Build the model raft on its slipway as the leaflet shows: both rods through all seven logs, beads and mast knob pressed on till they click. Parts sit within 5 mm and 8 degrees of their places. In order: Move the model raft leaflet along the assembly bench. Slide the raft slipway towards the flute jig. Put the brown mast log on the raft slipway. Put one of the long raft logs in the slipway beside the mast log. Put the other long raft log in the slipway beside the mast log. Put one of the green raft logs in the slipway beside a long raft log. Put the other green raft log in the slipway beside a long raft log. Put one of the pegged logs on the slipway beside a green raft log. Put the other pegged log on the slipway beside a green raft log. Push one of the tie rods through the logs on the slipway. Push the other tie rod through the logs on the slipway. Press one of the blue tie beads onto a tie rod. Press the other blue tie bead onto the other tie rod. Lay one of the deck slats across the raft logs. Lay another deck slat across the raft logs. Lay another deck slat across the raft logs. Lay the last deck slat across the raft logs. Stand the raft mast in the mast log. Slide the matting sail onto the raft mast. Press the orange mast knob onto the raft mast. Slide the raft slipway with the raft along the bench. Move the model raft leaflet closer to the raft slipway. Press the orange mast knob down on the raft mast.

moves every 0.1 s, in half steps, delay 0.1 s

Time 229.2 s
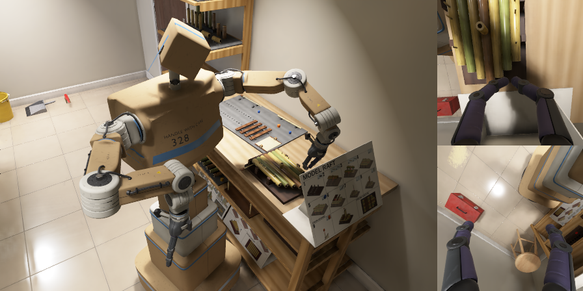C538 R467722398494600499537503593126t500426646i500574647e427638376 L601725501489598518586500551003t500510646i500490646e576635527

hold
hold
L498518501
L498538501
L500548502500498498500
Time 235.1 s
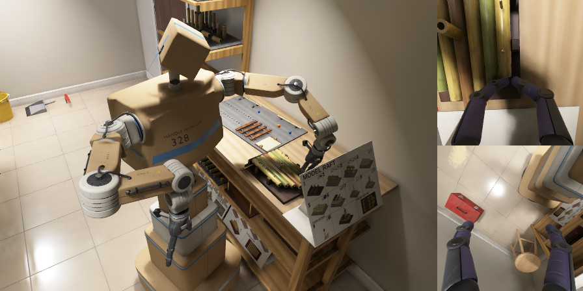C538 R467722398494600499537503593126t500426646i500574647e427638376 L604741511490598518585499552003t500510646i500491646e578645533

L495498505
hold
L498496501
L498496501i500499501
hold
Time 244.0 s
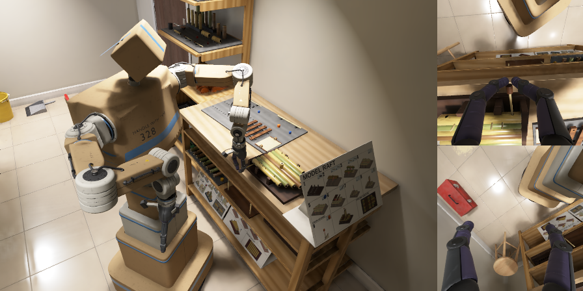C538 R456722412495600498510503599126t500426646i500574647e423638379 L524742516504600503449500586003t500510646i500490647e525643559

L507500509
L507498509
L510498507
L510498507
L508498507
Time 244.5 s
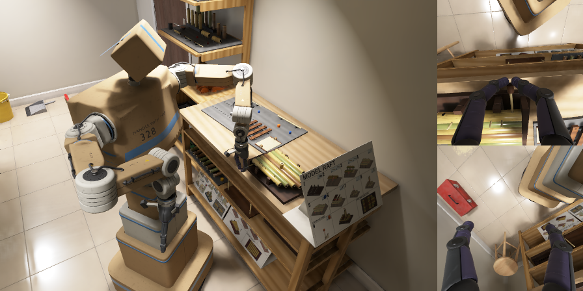C538 R456722412495600498510503599126t500426646i500574647e423638379 L527743518504600503449500586003t500510646i500490647e525643561

L508496507
L508496507
L507498509
L507498509
L507498509
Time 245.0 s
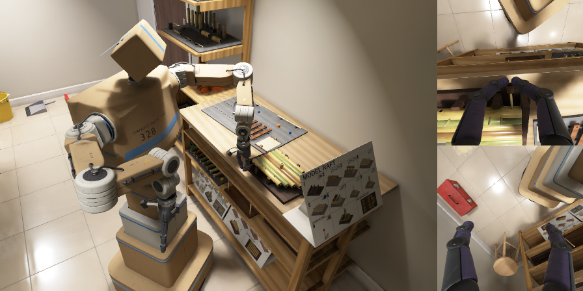C538 R456722412495600498510503599126t500426646i500574647e423638379 L530743520504600503449500586003t500510646i500490647e525643562

L510498507
L510498507
L507498509e500494500
L507496509
L508496507
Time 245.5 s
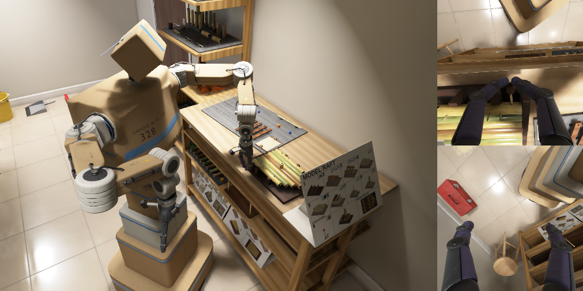C538 R456722412495600498510503599126t500426646i500574647e423638379 L532743521504600503449500586003t500510646i500490647e525643564

L508498507
L507498509
L507498509
L509496509
L508496507
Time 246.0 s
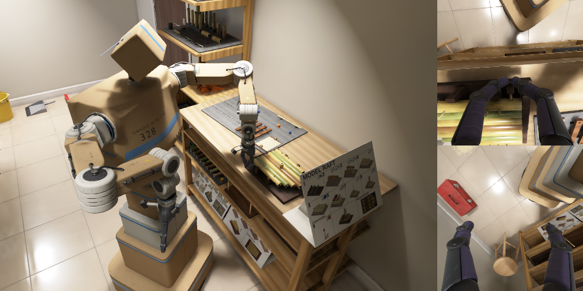C538 R456722412495600498510503599126t500426646i500574647e423638379 L535743523504600503449500586003t500510646i500490647e526642565

L508498507
L509498509
L507498509
L506496506
hold
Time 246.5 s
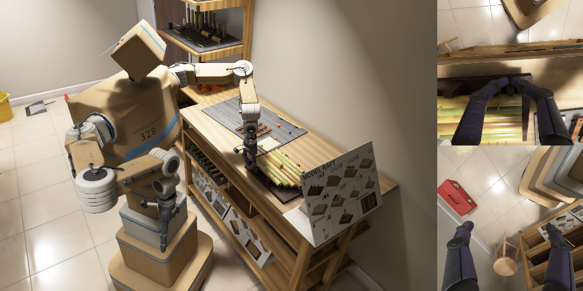C538 R456722412495600498510503599126t500426646i500574647e423638379 L538743525504600503449500586003t500510646i500490647e526642566

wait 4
L496498500
hold
hold
hold
L492488499t500509500i500491500
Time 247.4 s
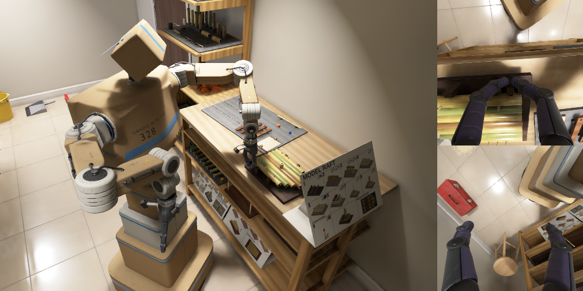C538 R456722412495600498510503599126t500426646i500574647e423638379 L538743525504600503449500586003t500510646i500490647e526642566

L486476495
L486464495
L490456497
L494444498
L496436500
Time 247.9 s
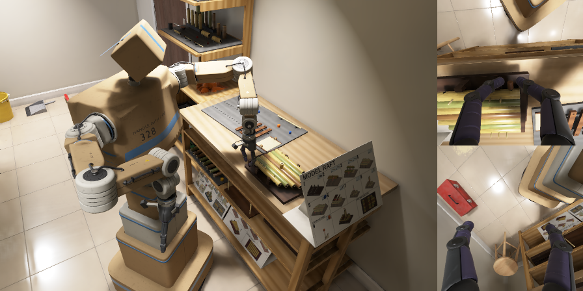C538 R456722412495600498510503599126t500426646i500574647e423638379 L536735523505600503449500586021t500519646i500482647e525638567

L496442500
L496458500e494472498
L498474500
hold
L498498502
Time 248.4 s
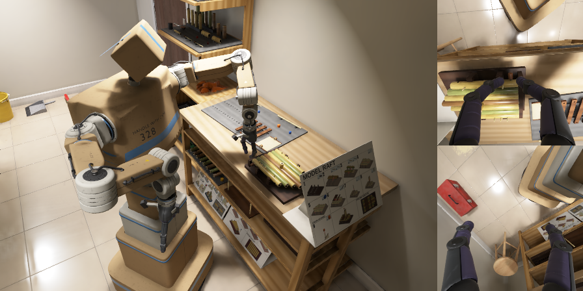C538 R456722412495600498510503599126t500426646i500574647e423638379 L535724523505600503449500586021t500519646i500481647e524630569

hold
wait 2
B498501498
B493506492
B486513483
B478520474
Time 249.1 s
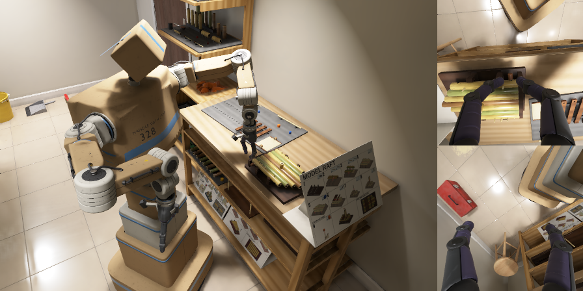C538 R455723412495600498511502599126t500426646i500574647e421638381 L535724523504600503450499587021t500519646i500481647e524630569

B472526465
B466532457
B462537452
B458541447
B455544443
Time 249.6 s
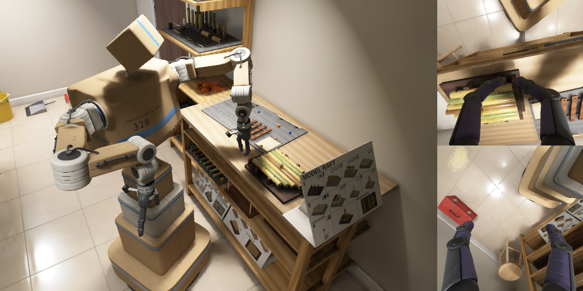C538 R431722432495600499527503596126t500426646i500574647e391638409 L528724528505600502464500593021t500519646i500481647e525630576

B453545441
B454545442
B454546441
B457542445
B459540448
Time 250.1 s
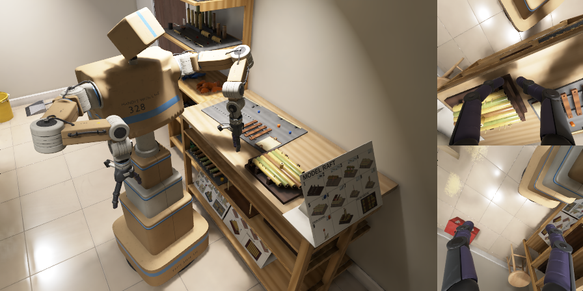C538 R407722460495600500545503589126t500426646i500574647e366638441 L521724536505600501483500599021t500519646i500481647e526630582

B465534455
B470529462
B476523470
B483516479
B490509488
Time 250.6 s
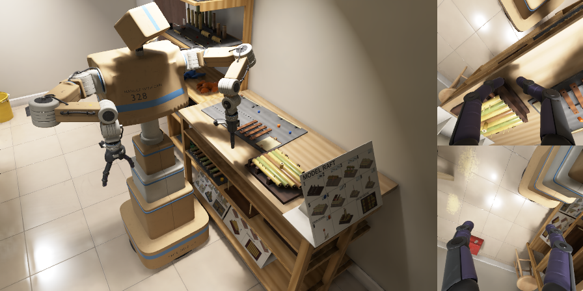C538 R393722486494600501559503581126t500426646i500574647e348638474 L517724543505600500499500600021t500519646i500481647e529631587

hold
hold
hold
hold
hold
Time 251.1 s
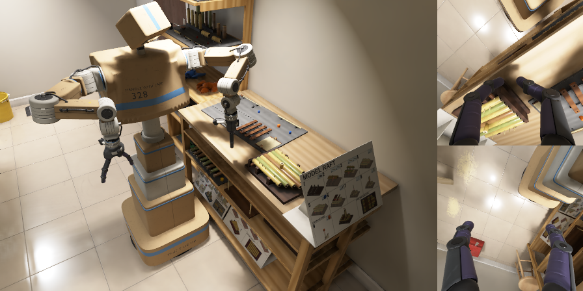C538 R391723489494600501560503580126t500426646i500574647e346638479 L516724543505600500501500600021t500519646i500481647e530631588

E507494
E529474
E559447
E582426
E586422
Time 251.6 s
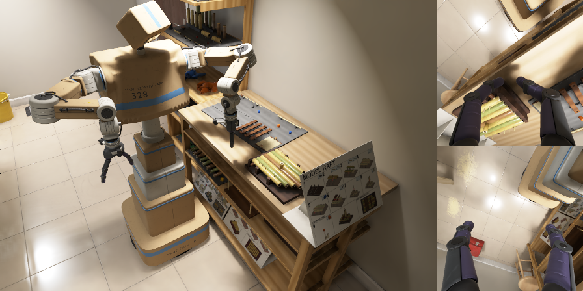C538 R391722489494600501560503580126t500426646i500574647e346638479 L516724544505600500501500600021t500519646i500481647e530630589

E568439
hold
hold
hold
hold
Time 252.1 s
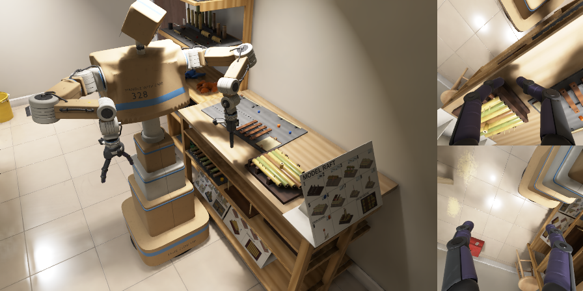C538 R391722490494600501560503580126t500426646i500574647e346638479 L516724544505600500501500600021t500519646i500481647e530630589

hold
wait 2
L520500513498504502500
L545504524498510506500
L569510540496516510500
L586512551496520510500
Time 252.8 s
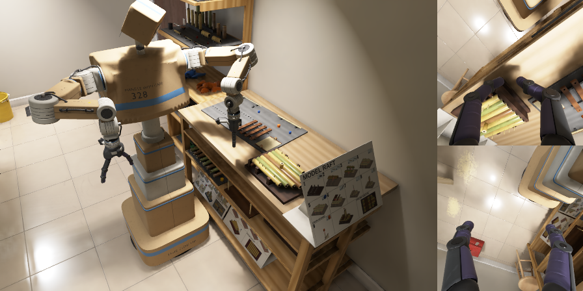C538 R391722489494600501560503580126t500426646i500574647e346638479 L522725547502600499506501600021t500519646i500481647e534632597

L592514563494522510500
L593516573494522508500
L587518583494522506500
L577516585494520504500e517532581
L569516592494518502500
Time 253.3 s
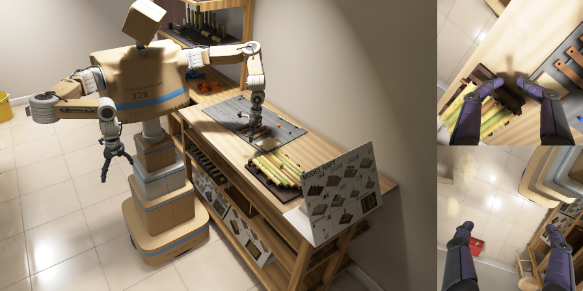C538 R391722490494600501560503580126t500426646i500574647e346638479 L546730565493600495525507597021t500519646i500481647e541638619

L566518600494518502500
L560516602494518500500
L552514606494516498500
L544512608496514498500
L538514613496514498500
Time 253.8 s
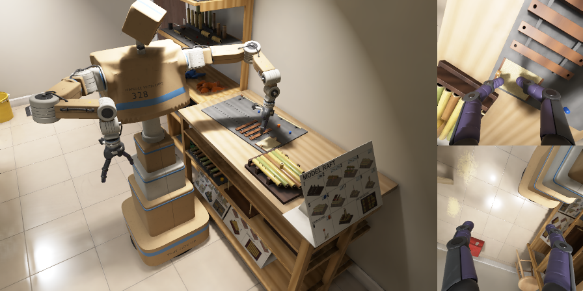C538 R391722490494600501560503580126t500426646i500574647e346638479 L563735592490599490539513591021t500519646i500481647e541644641

L530512613496516496500
L524510617498516496500
L518508617498514494500
L512508620500512494500
L506506618500514494500
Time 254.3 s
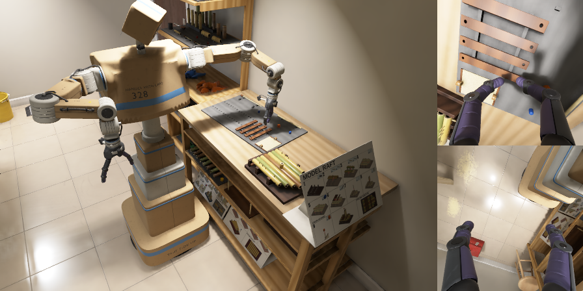C538 R391722490494600501560503580126t500426646i500574647e346638479 L572739622491599487551515585021t500519646i500481647e534649659

L500502616500514494500
L492500616500512494500e470506549
L486500621502512494500e470490545
L482498617504512494500e467484541
L478496615504512494500e469486541
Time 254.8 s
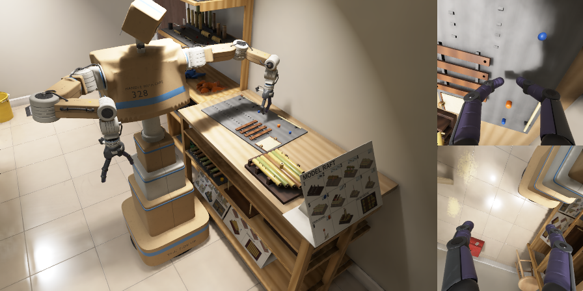C538 R391722490494600501560503580126t500426646i500574647e346637479 L572740651494599487561514578021t500519646i500481647e527651670

L472492613504512494500e465484539
L466490615504512494500
L460488614504512494500
L456486610504512494500
L450484608506512494500
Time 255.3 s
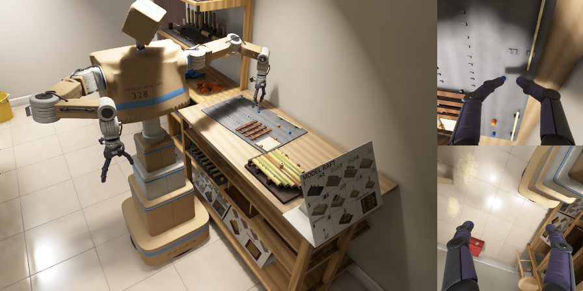C538 R391722490494600501560503580126t500426646i500574647e346638479 L563739685498600490571508570021t500519646i500481647e515645683

L446484604506512494500
L445484596506510494500
L449482588506510496500
L460486567504508496500
L472490547504506498500
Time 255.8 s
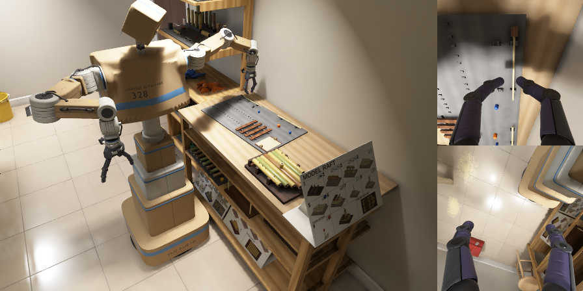C538 R391722490494600501560503580126t500426646i500574647e346638479 L552735709502600495577502564021t500519646i500481647e506641689

L485494525
hold
hold
L498496498
hold
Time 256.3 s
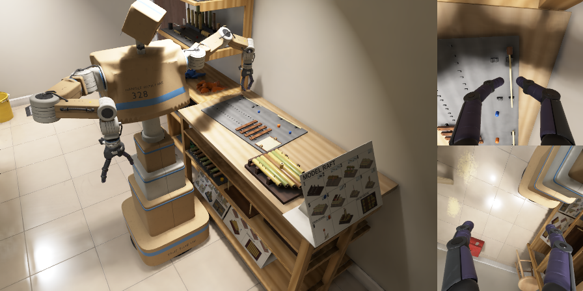C538 R391722490494600501560503580126t500426646i500574647e346638479 L548734716503600496579500562021t500519646i500481647e504641690

L496500500
L498520502e506524500
L500540502500500498500
L500548502
L498544502
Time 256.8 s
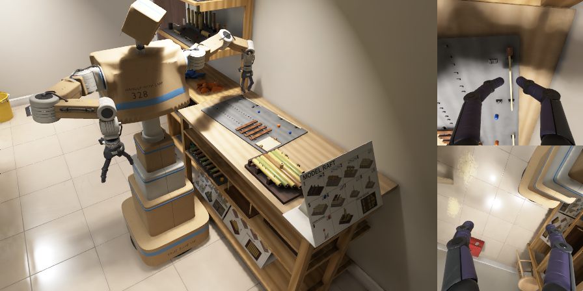C538 R391722490494600501560503580126t500426646i500574647e346638479 L548739716503600496579500562021t500519646i500481647e505645690

L498538500
L496530500
L496526500
L498524500
L500514502
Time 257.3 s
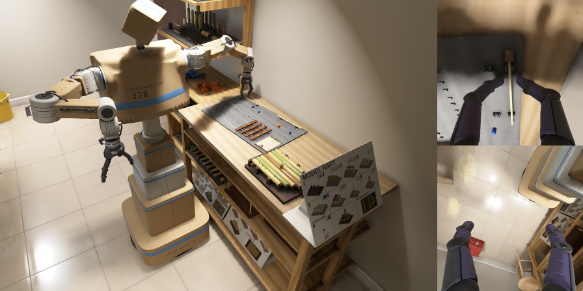C538 R391722490494600501560503580126t500426646i500574647e346638479 L548751716504600496579500562021t500519646i500481647e507653688

hold
hold
hold
Lt500495500i500505500
L496500500
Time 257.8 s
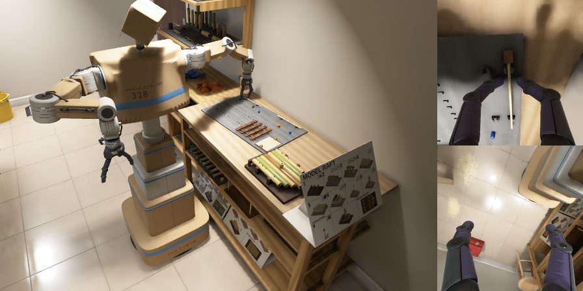C538 R391722490494600501560503580126t500426646i500574647e346638479 L549752716504600496579500562020t500518646i500481647e508654687

Lt500495500
Lt500495500i500505500
Lt500495500i500505500
Lt500495500i500505500
Lt500495500i500505500
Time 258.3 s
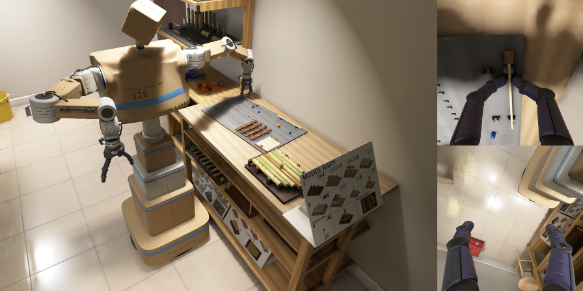C538 R391722490494600501560503580126t500426646i500574647e346638479 L549752716504600496579500562006t500510646i500488647e508654687

Lt500495500i500505500
Li500505500
Lt500494497i500509496
L496496502t500483490i500526485
L498484502t500474482i500539472
L498468502t500472481i500540470
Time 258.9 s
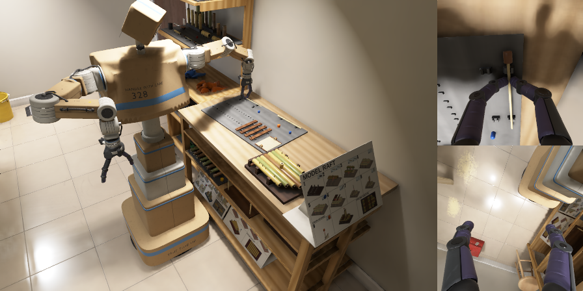C538 R391722490494600501560503580126t500426646i500574647e346638479 L549751716504600496579499562000t500506645i500491646e508653688

L496456502i500540470
L496440502i500541470
L496422500498500500500t500477485i500536474
L496420500i500536473
L498520500500500500500i500537472
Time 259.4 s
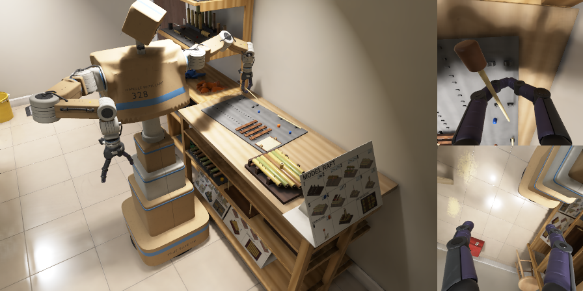C538 R391722490494600501560503580126t500426646i500574647e346638479 L549738717504600496579499562000t500502643i500494645e505644689

Li500538471
hold
Li500539470
hold
L496500500i500540469
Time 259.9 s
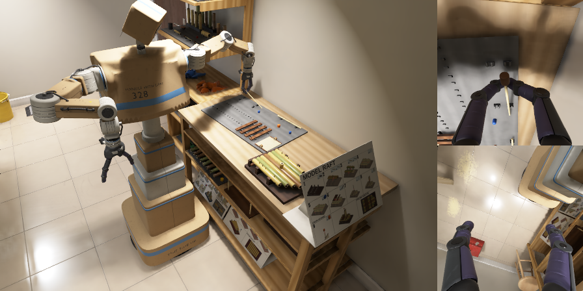C538 R391722490494600501560503580126t500426646i500574647e346638479 L549741717504600496579499562000t500500642i500493646e506646689

L500508506
L504514510t500478486
L506518512i500541468
L504516512
L500514508
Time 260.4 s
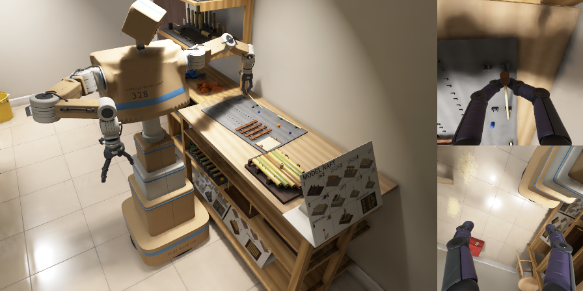C538 R391722490494600501560503580126t500426646i500574647e346638479 L550745719503600496579500562000t500500642i500492647e510651687

L496512506
L496512502
L496512500
L494510500
L494508498
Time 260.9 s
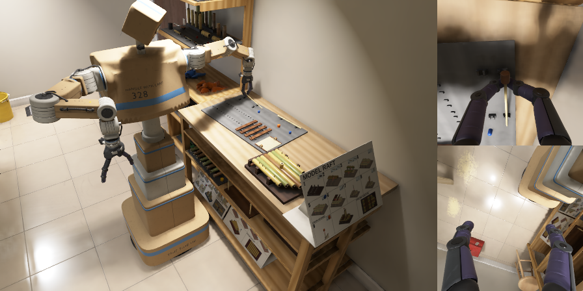C538 R391722490494600501560503580126t500426646i500574647e346638479 L550749720504600496579500562000t500500642i500492647e510653686

L494508496
L494506496
hold
L496498500
hold
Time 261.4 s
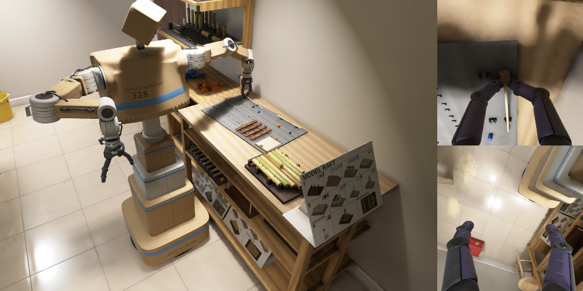C538 R391722490494600501560503580126t500426646i500574647e346638479 L549751719504600496579499562000t500500642i500492647e510654686

hold
Li500541469
Lt500484491i500535477
L496496498t500489495i500527484
Lt500492497i500522488
hold
Lt500491496i500522488
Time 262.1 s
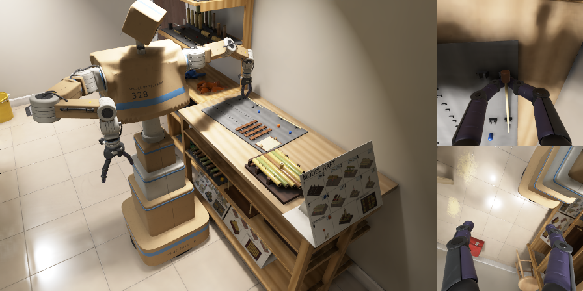C538 R391722490494600501560503580126t500426646i500574647e346638479 L549751719504600497579499562000t500500643i500493647e509654686

Lt500488494i500524486
Lt500490495i500521488
Lt500494497i500517491
Lt500506500i500504496
Lt500516502i500492499
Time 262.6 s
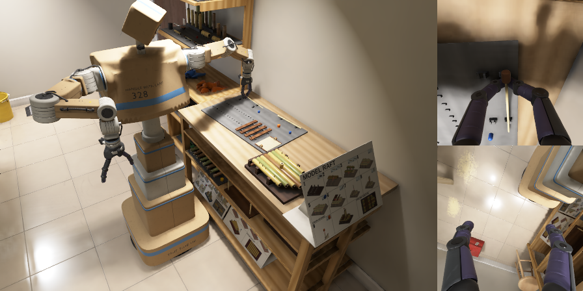C538 R391722490494600501560503580126t500426646i500574647e346638479 L549751719504600496579499562000t500501644i500493647e509654686

Lt500517502i500487501
hold
Li500493501
hold
hold
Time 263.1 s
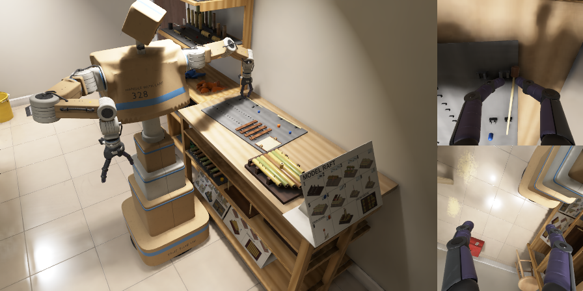C538 R391722490494600501560503580126t500426646i500574647e346638479 L549751719504600496579499562019t500519646i500482647e509654686

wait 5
L498496498
L500496492
L503494484
L507494480
L507494478
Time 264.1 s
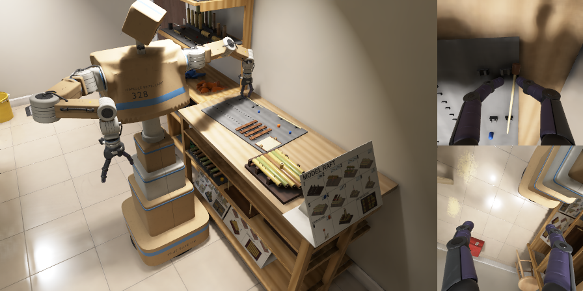C538 R391722490494600501560503580126t500426646i500574647e346638479 L549751717504600496579499562021t500519646i500482646e509653687

L507492478
L507492480
L505494486
L500496494
hold
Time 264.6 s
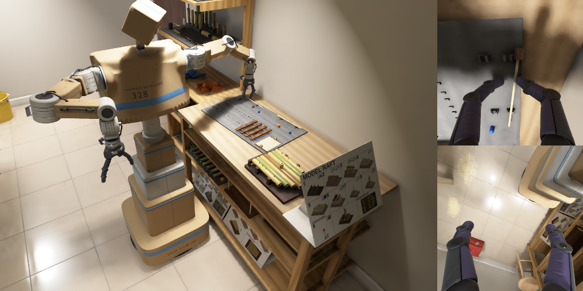C538 R391722490494600501560503580126t500426646i500574647e346638479 L552750712504600497579499562021t500519646i500482646e509651687

hold
hold
L500498500500504500500
L502498502500508500500
L504498504500512498500
L504498504500514498500
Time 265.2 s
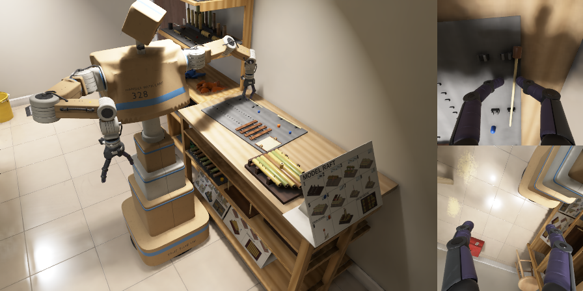C538 R391722490494600501560503580126t500426646i500574647e346638479 L553750712503600496581499558021t500519646i500482646e510652686

L504498504500512500500
L504498504498510500500
L502498502
L500500500500502500500
L498502500
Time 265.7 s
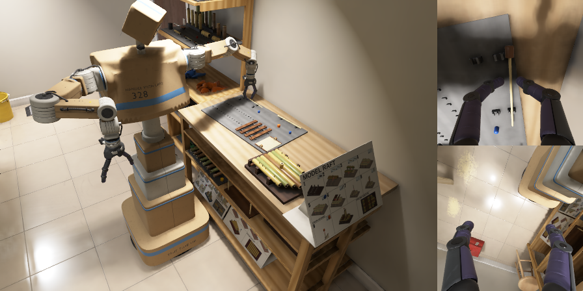C538 R391722490494600501560503580126t500426646i500574647e346638479 L554751713503600495586500551021t500519646i500482646e512653684

hold
L496500502
L496502500
L498502500
L498496500
